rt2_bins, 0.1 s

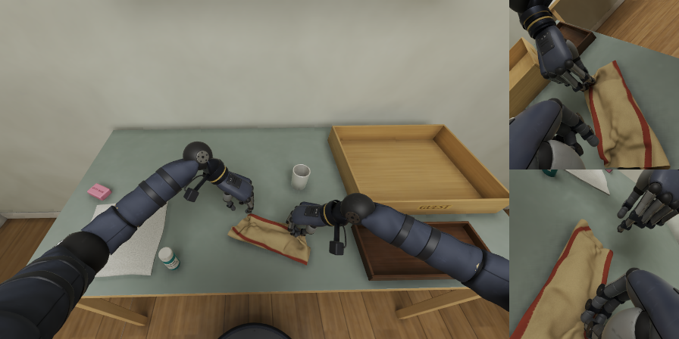R 424 -137 41, 0 0 -100, 44 90 0, 0, tips 16 48 120, 24 54 123, 5 56 124, -10 43 56, -22 41 51. L 481 44 86, 0 0 -100, 22 98 0, 17, tips 15 -24 124, 15 -69 126, 6 -44 74, -10 -41 66, -21 -39 60. Base. Head 0 49. Camera 129 0 673, 66 0 -75, 0 -100 0

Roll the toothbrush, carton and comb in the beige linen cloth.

0 128 128 124 128 128 128 255 128 128 128 128 128 128 128 128 128 128 128 128 128 128 128 128 128 128 128 128 128 208 128 128 128 128 128 128 128 128 128 128 128 128 128 128 128 128 128 128 128 128
